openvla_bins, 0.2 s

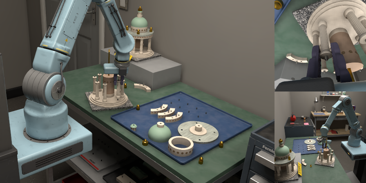R -75 -43 1550, -9 82 57, -98 2 -20, 18. Camera 729, 5 -91 -42

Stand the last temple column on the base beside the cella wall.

128 132 130 128 128 128 0
